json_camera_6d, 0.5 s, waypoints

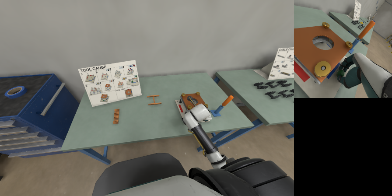R 357 138 697, -4 55 84, 93 -29 24, 17, tips 15 29 124, 24 61 126, 5 61 125, -10 43 56, -22 42 51. Base. Head -12 48. Camera 1502, 0 -66 -75
{"arm": {"position": [0.357, 0.138, 0.697], "rotation": [-0.370, -0.785, 0.497, 0.928, -0.288, 0.235], "gripper": 0.017, "thumb": [0.015, 0.029, 0.124], "index": [0.024, 0.061, 0.126], "middle": [0.005, 0.061, 0.125], "ring": [-0.010, 0.043, 0.056], "little": [-0.022, 0.042, 0.051]}, "base": [0.000, 0.000, 0.000], "head": [-0.210, 0.838]}

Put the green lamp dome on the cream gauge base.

{"arm": {"position": [0.358, 0.132, 0.692], "rotation": [-0.371, -0.786, 0.494, 0.928, -0.290, 0.235], "gripper": 0.039, "thumb": [0.015, 0.019, 0.124], "index": [0.024, 0.073, 0.126], "middle": [0.005, 0.073, 0.125], "ring": [-0.010, 0.040, 0.061], "little": [-0.022, 0.041, 0.054]}, "base": [0.000, 0.000, 0.000], "head": [-0.210, 0.838]}
